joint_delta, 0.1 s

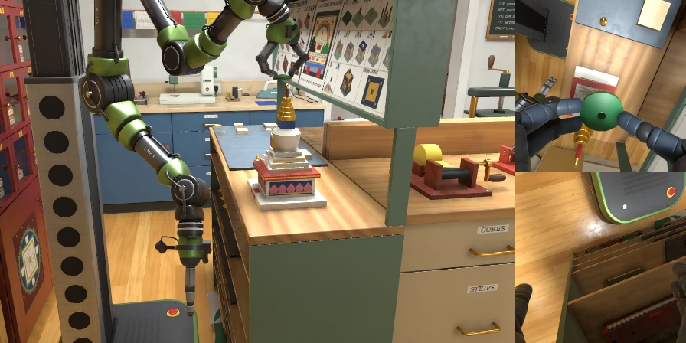R joints 45 -17 75 -32 -45 -103, 229 -388 686, 8 20 -98, 19 96 21, 126, tips 0 -88 137, 12 87 138, -12 87 138. L joints -50 32 97 -35 -104 -136, 484 -166 1162, 0 0 -100, 98 18 0, 36, tips 0 27 129, 12 -27 131, -12 -26 131. Torso joints 758. Base. Camera 202 -1360 1277, 17 94 -30, 98 -18 1

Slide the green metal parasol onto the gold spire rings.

R499500500499500501500t500500500i500500500m500500500 L455578392485504549485t500490495i500509497m500509496 B500500500
